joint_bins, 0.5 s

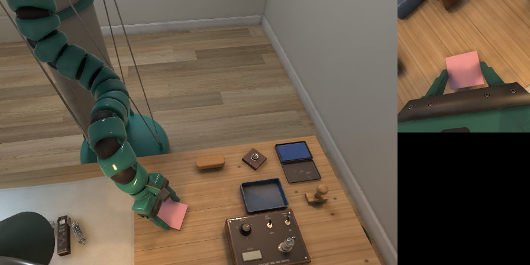R joints 48 7 -29 23 -30 -33 -62, 687 -323 19, 48 16 -86, 33 -94 0, 75. Torso joints 679. Camera 925 -527 796, -35 50 -79, 81 59 1

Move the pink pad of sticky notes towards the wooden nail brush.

117 131 127 133 122 121 130 150 128
